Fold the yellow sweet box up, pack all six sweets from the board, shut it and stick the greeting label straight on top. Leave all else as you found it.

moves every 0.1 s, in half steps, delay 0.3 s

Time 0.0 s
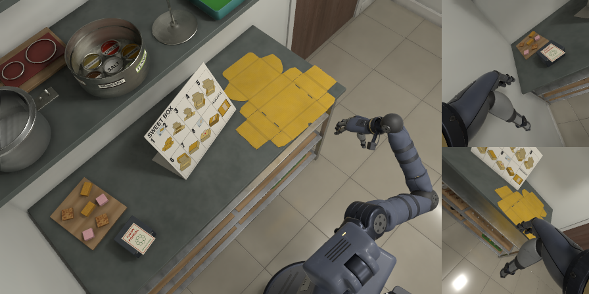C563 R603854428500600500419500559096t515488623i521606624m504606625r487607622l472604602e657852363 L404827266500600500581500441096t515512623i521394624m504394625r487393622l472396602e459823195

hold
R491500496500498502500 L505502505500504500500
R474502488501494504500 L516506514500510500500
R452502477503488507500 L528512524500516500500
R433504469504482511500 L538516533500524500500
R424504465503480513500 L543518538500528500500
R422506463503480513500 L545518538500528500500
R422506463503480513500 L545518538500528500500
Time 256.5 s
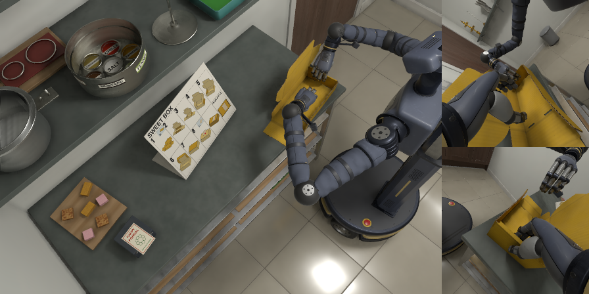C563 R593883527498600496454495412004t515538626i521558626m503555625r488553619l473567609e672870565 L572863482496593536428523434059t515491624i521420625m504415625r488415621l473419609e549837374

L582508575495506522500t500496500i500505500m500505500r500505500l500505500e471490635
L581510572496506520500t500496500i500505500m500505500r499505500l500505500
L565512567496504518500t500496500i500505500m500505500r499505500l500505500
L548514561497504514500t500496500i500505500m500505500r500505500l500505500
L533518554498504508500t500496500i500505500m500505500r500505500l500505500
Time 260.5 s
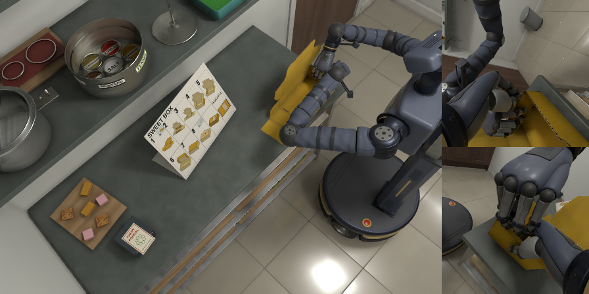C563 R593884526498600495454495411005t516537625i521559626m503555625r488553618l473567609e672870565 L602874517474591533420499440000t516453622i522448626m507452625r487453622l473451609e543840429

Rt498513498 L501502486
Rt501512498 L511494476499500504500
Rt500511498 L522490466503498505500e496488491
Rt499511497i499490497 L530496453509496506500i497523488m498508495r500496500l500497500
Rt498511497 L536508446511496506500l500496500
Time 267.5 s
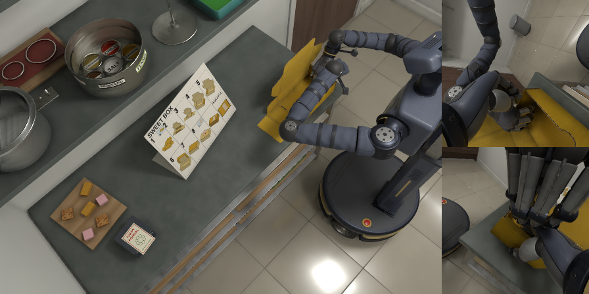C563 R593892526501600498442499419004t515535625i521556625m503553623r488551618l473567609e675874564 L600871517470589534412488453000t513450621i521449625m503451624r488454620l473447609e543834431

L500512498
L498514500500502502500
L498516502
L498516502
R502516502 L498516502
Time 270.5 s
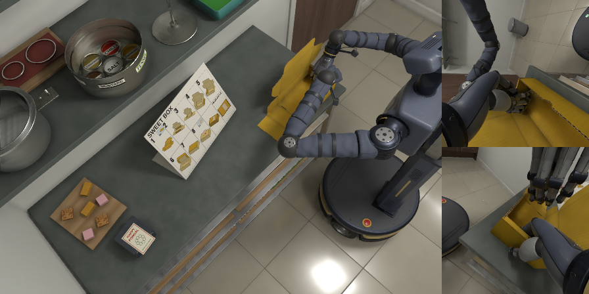C563 R593892526500600499442499419004t515535625i521555625m503553624r488552618l473567609e675874564 L584865503475588541412497453000t513451622i521448626m504451625r488450622l473447609e540834407

L419504440502486472500t503496498m501502499
L417506439502484472500t503495498
L417508439502484472500t503493497i498509496m501503498
L419506438502484472500t503490496i498510496m500504498
L419506438500486471500t503488494i498511495
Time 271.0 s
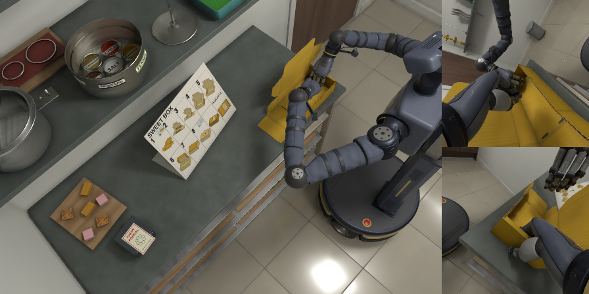C563 R593892526500600498442499419004t515535625i521555625m503553624r488552618l473567609e675873564 L564865488491591541420518443000t514451622i522449626m504451625r488451621l473447609e546837379

L419508440500486471500t504487494i498512495m501505498r500501500e523492458
L420512442502486474500
L427528450501486478500t504486493i498512495m501505497
L435544460500488480500t504485493i498513494
L438552464500490482500t504484492i498514494m500506497
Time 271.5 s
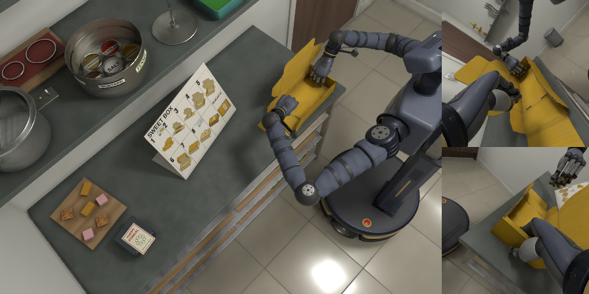C563 R593892526500600499442499419004t515535625i521555625m503553624r488552618l473567609e675873564 L543867471509590543436538433000t514451622i522449626m504450625r488451621l473447609e553836366

L440554467502490482500t505482490i499515493m501506496
L440554467502490482500t505481490i499516493m501507496r501501500
L442550467499492484500t505480489
L450542475499494487500t504479488i495514493m501508496r500501499
L465530484500494490500t505478487i497515492r500501499
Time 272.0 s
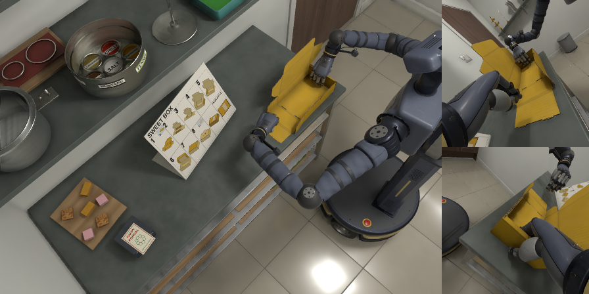C563 R593892526500600499442499419004t515535625i521555625m503553624r488552618l473567609e675873564 L527879460521586546451550428000t514449621i524452625m504450625r488452621l473447609e554841366

L481516492t505477487i497516492
L495506497t505476486i497516492m501509495
L500502502t506475485i498517491m501510495
hold
Lt506473483i498518490
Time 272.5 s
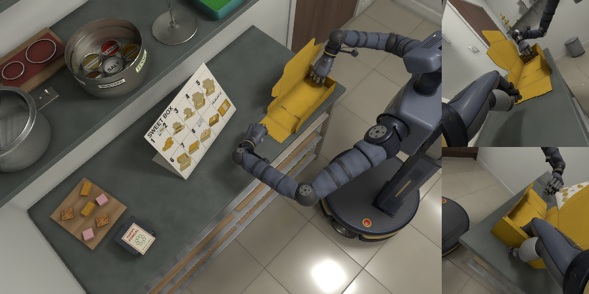C563 R593892526500600499442499419004t515535625i521555625m503553624r488552618l473567609e675873564 L519886456526585547458553427000t513449621i521452625m504449625r488453620l473447609e553845369

Li498518490m500511494r500501500
L497500503t507472482
Le496494501
Lt507474484i498518491
Lt507475484m502510495
Lt506476485i498517491
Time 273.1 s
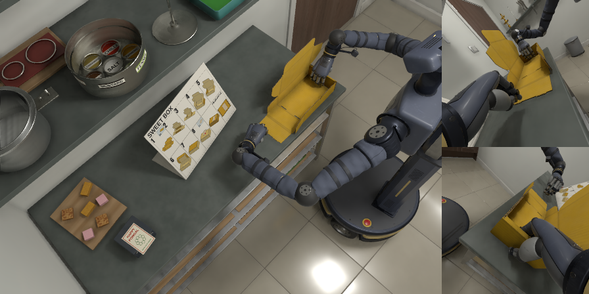C563 R593892526500600499442499419004t515535625i521555625m503553624r488552618l473567609e675874564 L519886457525585547458553427000t513448620i521452624m503450625r488454620l473447609e552844370

Lt506480488i498515492m502509496r500499500
hold
Lt506479487i498515492
Lt506478486i497516492m502509495
Lt506477486m502510495
Lt506476485i497517491
Li497517491
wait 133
L501500504
L515500515498502502500
L532498531495504503500
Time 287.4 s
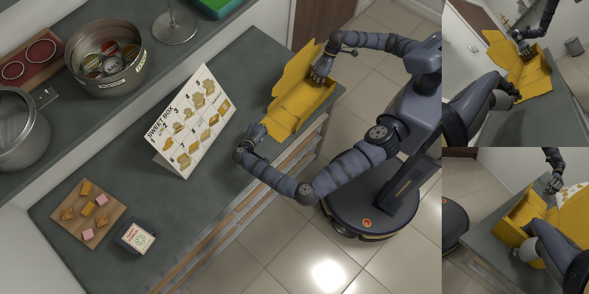C563 R593892526500600498442499419004t515535625i521555625m503553624r488552618l473567609e675874564 L519886456525585547458553427000t514448620i522452624m504449625r488453620l473447609e552844369

L551494548495506503500
L567492559493508505500
L574492565492510507500
L574492567492510507500e488496520
L572494564493510505500
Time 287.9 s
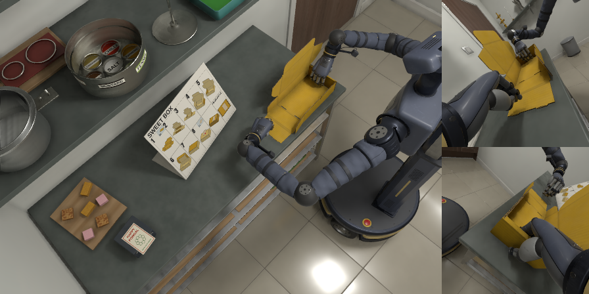C563 R593892526500600499442499419005t515535625i521555625m503553624r488552618l473567609e675874564 L530885465525587542453549426000t514448620i522452624m504449625r488453620l473447609e552844370

L572496564493510505500
L570504566491510504500
L565510569491510504500e480506553
L563514569493510505500
L565514569492510507500
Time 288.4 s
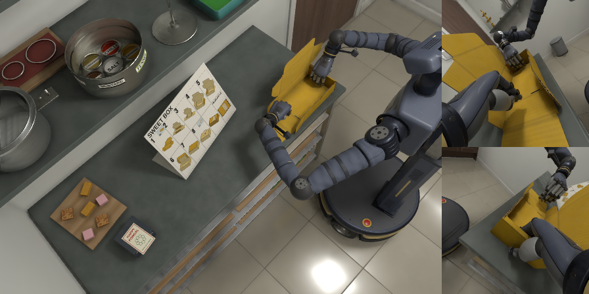C563 R593892526500600499442499419005t515535625i521555625m503553624r488552618l473567609e675874564 L552884484524592531443539428000t514448620i522452624m504449625r488453620l473447609e548845378

L565514569492510507500
L562512566493508505500e483502570
L546516551495506503500
L532522533
L521526525
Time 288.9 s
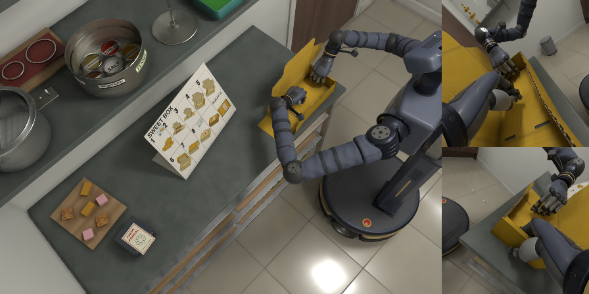C563 R593892526500600499442499419005t515535625i521555625m503553624r488552618l473567609e675873564 L567888500522595524435532431000t514448620i522452624m504449625r488453620l473447609e543847396

L520526523
L514520519
R502514502 L510516512t506475484i497518491m501510495r500501500
R502510502504500501500 L507516508t506474483i497518490m501510495
R502502500507500506500
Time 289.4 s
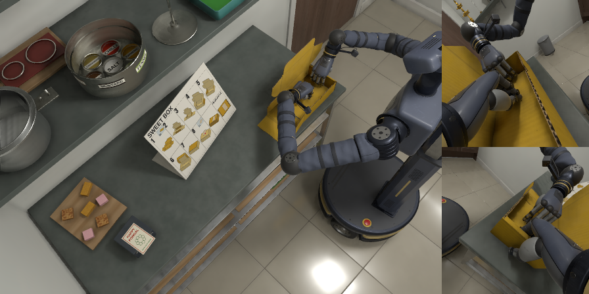C563 R593892526500600499442499419005t515535625i521555625m503553624r488552618l473567609e675874564 L574892507521595523434531432000t514448620i522452624m504450624r488453620l473447609e543849403

R502492498512500511500
R502480498515502515500t501513496 Li497517491
R503470497515502517500 L502516500
R501466496515500517500
R501466496517500518500t500513496
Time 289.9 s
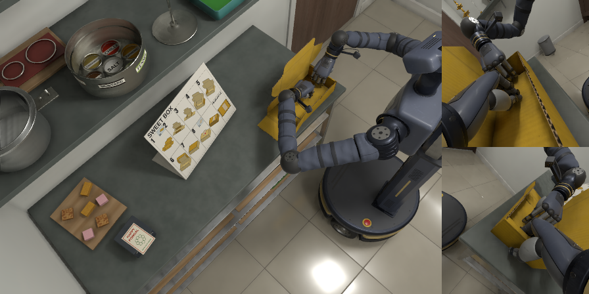C563 R593891526493600507442502419005t515535625i521556626m503553624r488552618l473567609e677873565 L574892508521595523434532432000t515448621i522453624m506450624r488454620l473447609e543849404

R501466496517502518500t498513496
R501468496515502517500t497514496
R501470496515500515500t496514496
R501470494512500513500
R499476496508500510500 L500516498
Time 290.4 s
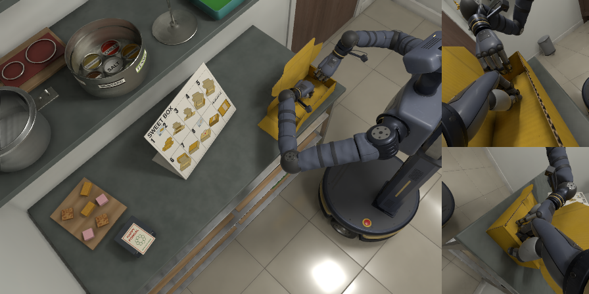C563 R593882526478595522440504420005t516534625i521555625m503553624r488552618l473567609e679871566 L575892508521595523434532432000t515448621i522453624m506450624r488454620l473447609e543849404

R498486498
R498494498502500502500
hold
R498496500
Rt501515496r501490493l500492500
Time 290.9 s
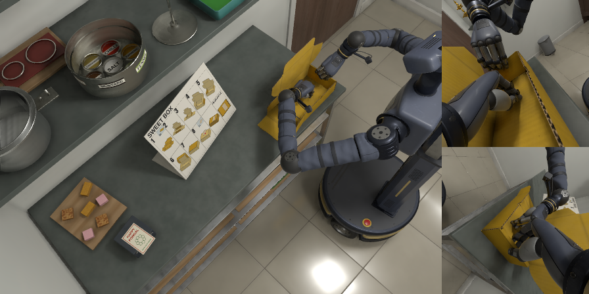C563 R593878525471592528440505420006t514533626i521556626m504552624r488551618l473567609e679870567 L574892508521595523434532432000t515448621i522453624m506450624r488454620l473447609e543850404

Rr501487491l502486497
Rr501487491l503487496
Rr501488490l504488495
Rr500489489l505489494
Rt499515496r502490489l504489493
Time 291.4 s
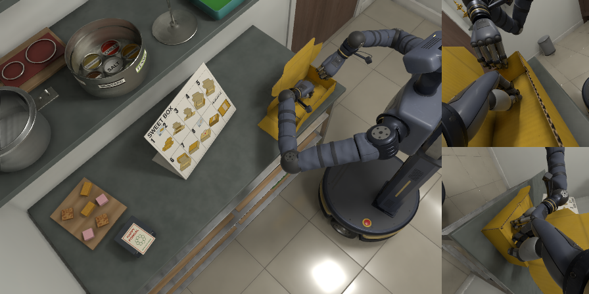C563 R593878525471591528440505420006t515533626i521556626m504552623r490539609l474554606e679870567 L574892508521595523434532432000t515448621i522453624m506450624r488454620l473447609e543850404

Rt498515495r502491488l504490493
Rr502495490l505490492 L502516500
Rt497515495r501497492l505491491
hold
hold
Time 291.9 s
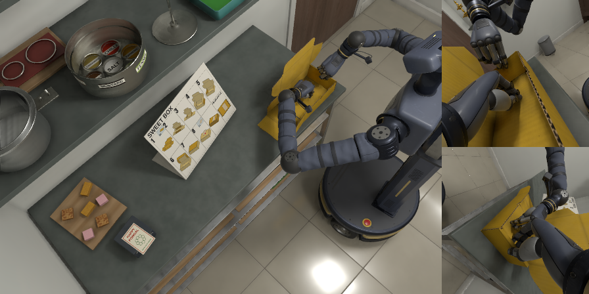C563 R593878525471591528440505420006t515533626i521556626m504552623r492523591l479538596e679870567 L575892508521595523434532432000t515448621i522453624m506450624r488454620l473447609e543850404

R498498502497500495500
R498498502491500492500
R495500503486500487500
R495502503483500482500
R495504503484500480500t501514496r500501496l504496492
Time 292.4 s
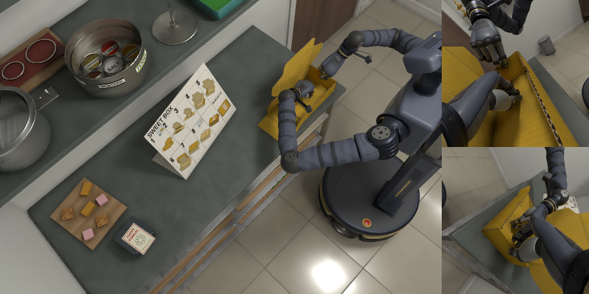C563 R593878525473593526440505420006t514533626i521556626m504552623r492522587l481532590e678870567 L575892508521595523434532432000t515448621i522453624m506450624r488454620l473447609e543850404

R495506505482500480500
R495508505482500480500r499501496l503497493
R495508505482500480500r499501496l503498494
R495510505485500485500r499502496l503499494
R495512505488500487500i500496499r500502496l503499494
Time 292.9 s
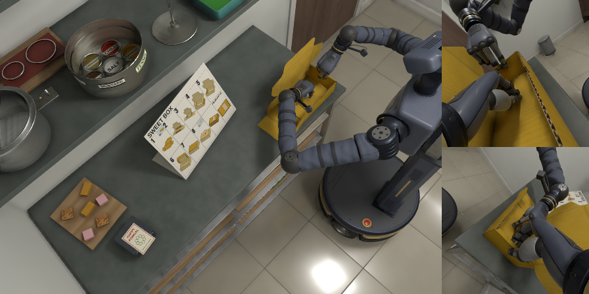C563 R593878526489599511440502420005t515533626i521555625m504551623r493523581l482528584e674869567 L575892508521595523434532432000t515448621i522453624m506450624r488454620l473447609e543850404

L500516498
R498510502
R498510502498500498500
hold
hold
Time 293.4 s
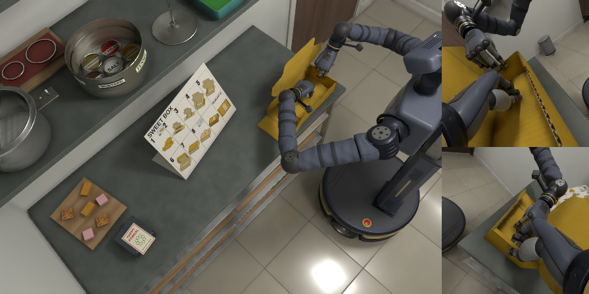C563 R593879526497600503440500420005t515533626i521555625m504551623r493525575l482527578e672868566 L575892508521595523434532432000t514448621i522453624m506450624r488454620l473447609e543850404

R498514502498500498500
R498518502497500497500
R498522502497500495500
R498524502497500495500
R498524502497500495500
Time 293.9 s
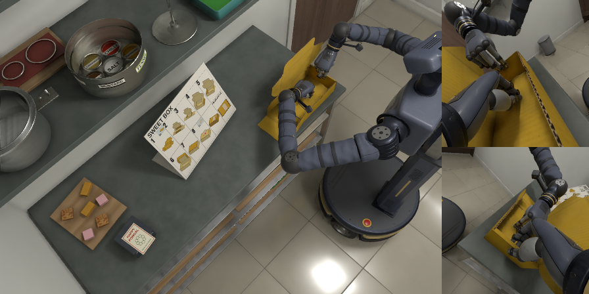C563 R593879526497600502441500420005t515533626i521554625m504551623r493525575l482527578e672868566 L575892508521595523434532432000t514448621i522453624m506450624r488454620l473447609e543850404

R498522500
R498520500
hold
hold
hold
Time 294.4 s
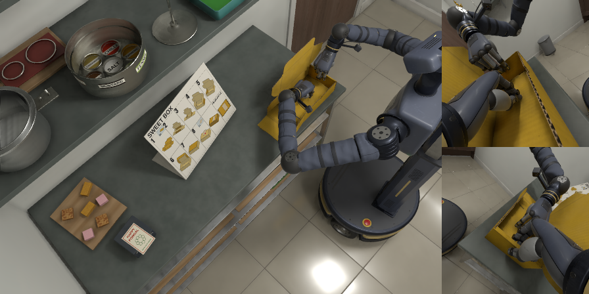C563 R593881526499600501440500420005t515533626i521554625m504551623r493525575l482527578e672869566 L575892508521595523434532432000t514448621i522453624m506450624r488454620l473447609e543850404

R498520500
R498524500
R498526500
R498526500498500498500
R500528500t501514496r499502496l502501496
R500532502r498503497l502501496
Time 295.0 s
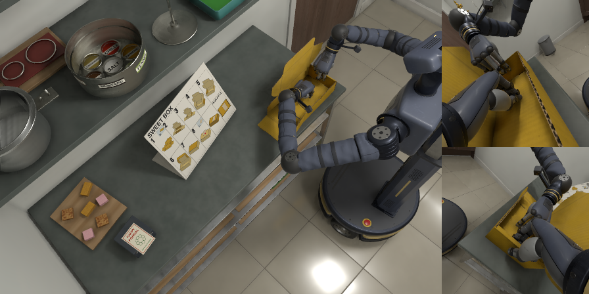C563 R593883526499600501440500420005t515533626i521554625m504551623r493525575l482527577e672870565 L575892508521595523434532432000t514448621i522453624m506450624r488454620l473447609e543850404

R500530502t500515496l502501496
Rt499515496l502501496
Rt498516496l502501496 L502516500
Rl502501496
R500526502
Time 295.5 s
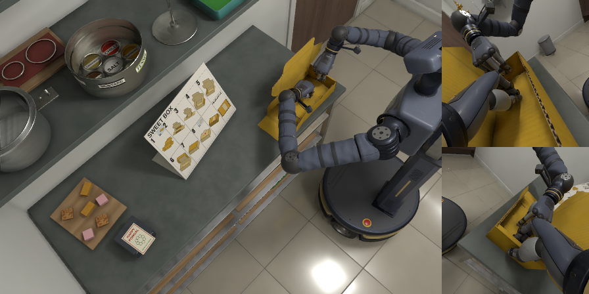C563 R592884526498600501441500420005t515532626i521553625m504550622r491527568l482527572e673871565 L575892508521595524434532432000t514448621i522453624m506450624r488454620l473447609e543850404

R500532502
R500538502
R502542502
R501546504t500517496l501502496
R501544504
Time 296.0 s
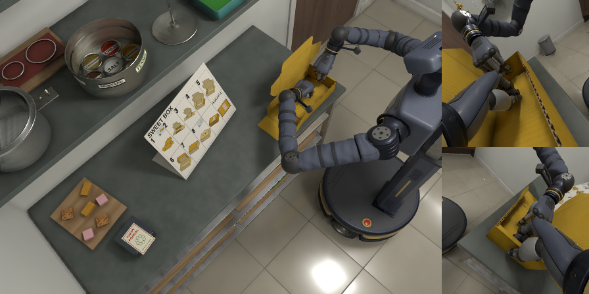C563 R592885526498600502441500419005t515531626i521552625m504550622r491528566l482528569e673871565 L575892508521595524434532432000t514448621i522453624m506450624r488454620l473447609e543850404

Rt499518495l501502496
Rl502502496
R503540505t498518495l502502496 L500516500
Rl501503496
R503532505
R503524505
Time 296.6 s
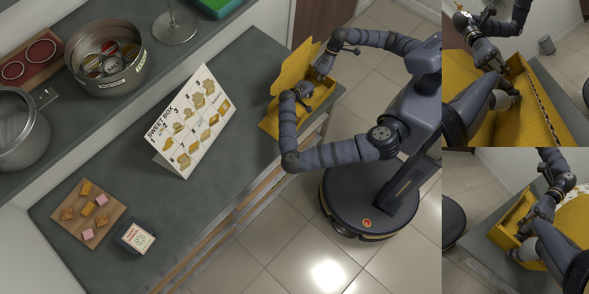C563 R592886526497600503441501419006t515530627i521552625m504549622r491528563l480530563e673871565 L575892508521595524434532432000t514448621i522453624m506449624r488454620l473447609e543850404

R503516505
R503508505 L498514500
R503502505 L493508492
R501496504t501517496l500502497 L485498485
R502498502t502516496i500496499m501496498 L471482471e498480471
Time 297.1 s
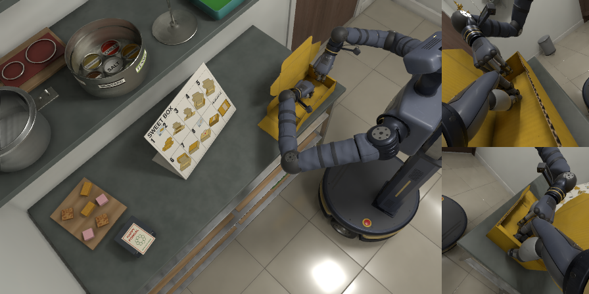C563 R592885526499600502441501419006t514531626i521552625m504550622r491528566l481532560e673871565 L575892508521595523434532432000t514448621i522453624m506449624r488454620l473447609e543850404

R500500500t502514496i499495498m501494497r500500502l500502497 L460468459500498500500
Ri499494498l499503497 L445468443505494497500
Rm500494496 L435478431507492495500
Rt500514496l499502498 L426486425509490494500
L426488425509488494500e521488429
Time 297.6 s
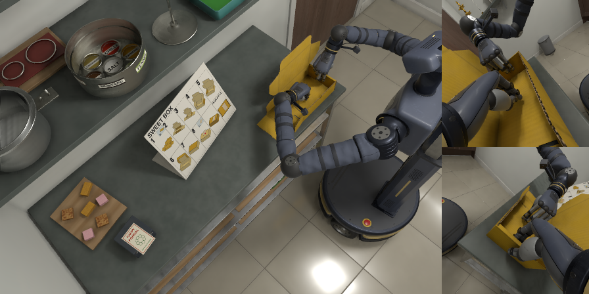C563 R593884526500600501441500420005t515533626i521554625m504552623r491527569l480535556e672870565 L566887499522595525436533431000t514448621i522452624m506449625r488454620l473447609e543846394

L426490427508488493500
L427492429508490493500
L430500434508492493500
L431504438508492493500
L435508441507490495500
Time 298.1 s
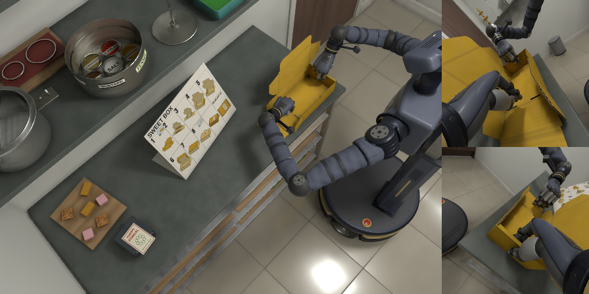C563 R593884526500600500441500420005t514533626i521554626m503551623r491527569l479537554e673870565 L546883480524591535445542428000t514448621i522452624m506449625r488454620l473447609e549844376

L435508441507490495500e509494479
L434510443505492495500
L434510445505492495500
R500502500498496500500 L446508454505494495500
R500502500498492500500 L462506465505494497500
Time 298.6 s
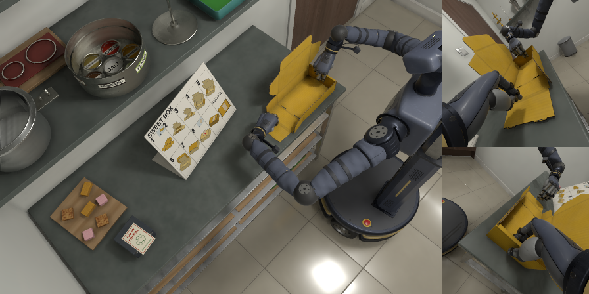C563 R593884526500600501441500420005t514533626i521554626m503551623r491527569l479537554e673871565 L528885464525587543454550427000t514448621i522452624m506449625r488454620l473447609e552843369

R500502500498488500500 L481504484
R500500500498486500500 L493502494
R498500500500484498500
R498500498500482498500t501514496r500501502
R500500498500482500500r499501500
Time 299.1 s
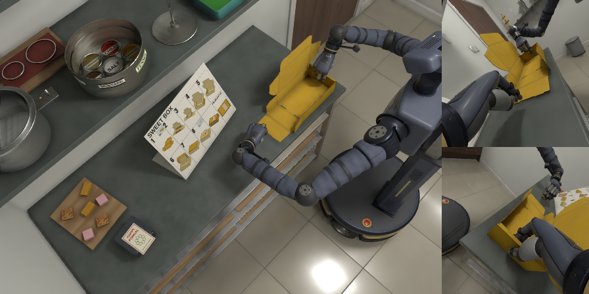C563 R593884526500600500447500415005t515533626i521555626m503551623r491527568l479537554e671870565 L519886456525584547458553427000t514448621i522452624m506449625r488454620l473447609e553845369

R500500498498482500500t499513496r499502500
R500500500500482500500t498513496r499502499
R500500500500482500500t497513496
R500500500500482500500r499501499
R502500500500484500500 L500500502
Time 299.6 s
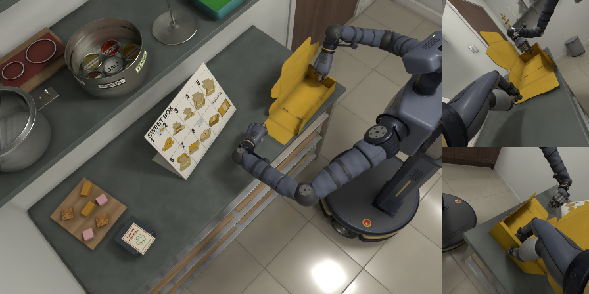C563 R592884526500600500462500408005t516533626i521555626m504551622r490529567l479537554e668869565 L519886456525585547458553426000t514448621i522452624m506449625r488454620l473447609e553844369

R502500498500486500500
R500500500500490500500t500513496
hold
hold
Rt499513496r499501499
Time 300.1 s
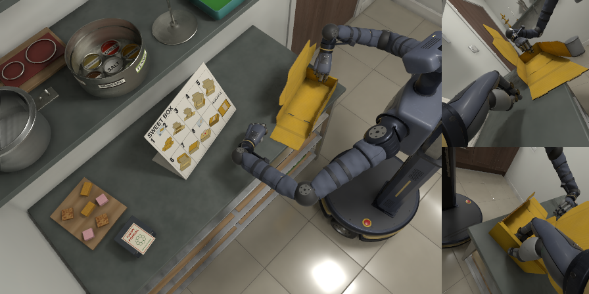C563 R593884526500600500474500403005t515533626i521555626m504551622r489530566l479537554e665868564 L519886457525585547458553426000t514448621i522452624m506449625r488454620l473447609e552845369

Rt498513496r499502498
hold
hold
L502500498
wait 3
Rt500483499i500508501m500509501
Rt503477500i499508501m500508500 L500500498
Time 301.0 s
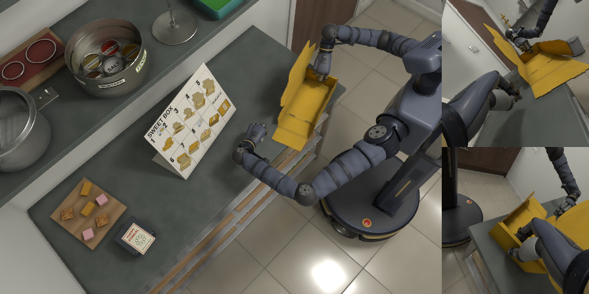C563 R592884526500600500474500403005t515533626i521555626m504551622r488531564l479538554e665868564 L519886456525585547458553427000t514448621i522452624m506449625r488454620l473447609e553844369

Rt507467499i498508501m500509500
R502504500t502477498i499509500m500511502
Rt498488498i500509500m500513503
Rt495498499i501510500m500514503
Rt497502500i501511500m500513502
Rt499503500i501512500m500513501
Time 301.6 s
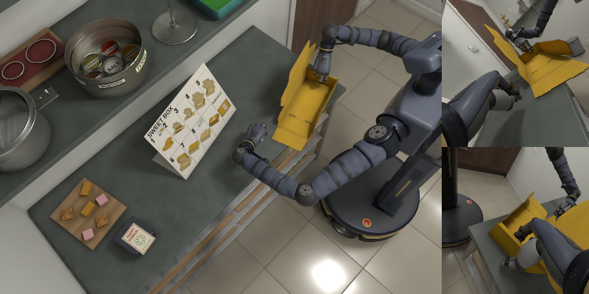C563 R593885526500600500475500403050t519500624i520566627m504564624r488531564l479538554e665868564 L519886456525585547458553427000t514448621i522452624m506449625r488454620l473447609e553844369

Ri500512499m500512500
Ri500512499m500511499
Ri500508499
hold
Lt504479488i497514493m499506497
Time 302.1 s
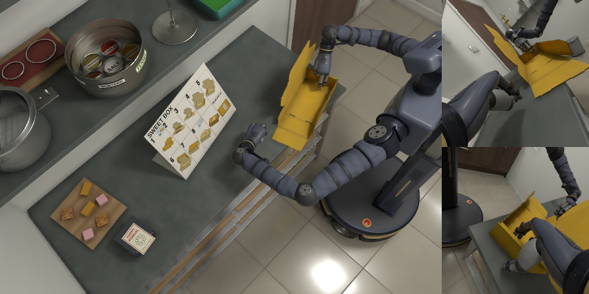C563 R593885526500600500475500403070t515502624i521587626m503587626r488531564l479538554e665868564 L519886456525585547458553426000t514448621i522452624m506449625r488454620l473447609e553844369

Lt511476487i499501499m499504499r500499500
Lt526470481i502466505m499481506r498486505l497495501
Lt536466475i505434495m499435503r495451506l489475501
Lt540464467i505417473m499415486r495424492l484454494
Lt522469464i501442469m501425471r497426478l490443479
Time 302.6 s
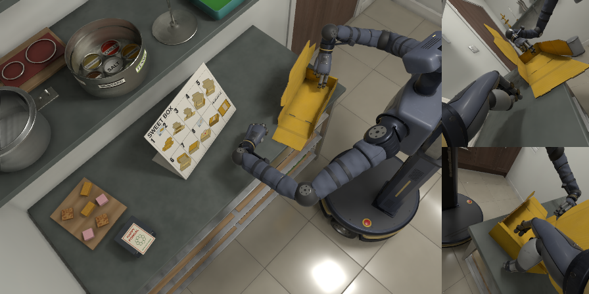C563 R593885526500600500475500403073t515503624i521591626m503590625r488531564l479538554e665868564 L519886456525585547458553427000t515444620i523448626m504447626r488453620l473447609e553844369

Lt509482475i499471477m501464478r499452474l498458477
Lt499490488i498494494m501489491r501485490l500483487
Lt498499499i499505504m500504503r501499498l500494494
Lt497508510i501511510m500550520r501524514l501506505
Lt491515515i502522517m501596499r504575510l507539515
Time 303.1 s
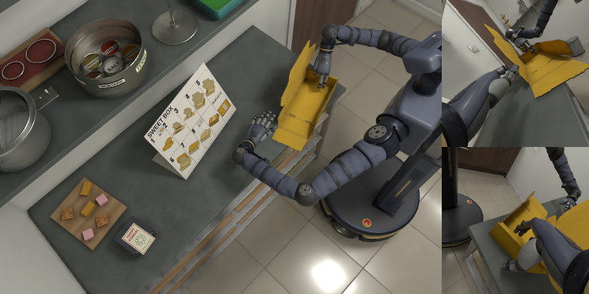C563 R593885526500600500475500403073t515503624i521591626m503590625r488531564l479538554e665868564 L519886456525585547458553427029t558399576i528358599m504352607r482361604l459382591e553844369

Lt482520515i502524516m501594457r506596472l516575496
Lt481515509m501553442r506569441l517569460
Lt486507502i500509504r503524447l520533451
Lt494503500i500504502l505505471
Lt499503502m500500494r500499495l499500491
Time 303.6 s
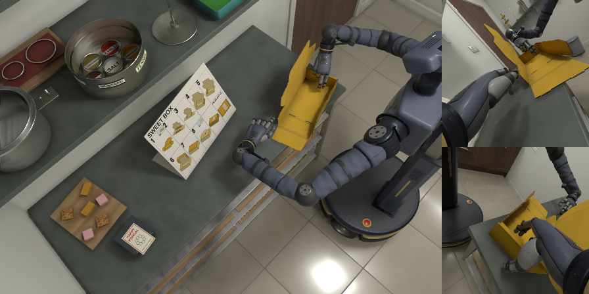C563 R593885526500600500475500403073t515503624i521591626m503590625r488531564l479538554e665868564 L519886456525585547458553426000t542415592i529384618m505457590r489455598l463448596e553844369

R500496500 L500500502t500503502m500499495r500500498l500500498
R498480498 L501502504t500503501
R499462496 L500504508498502502500t500501500
R495450493500506500500 L499510512
R492446490500514498500 L499512516498502502500
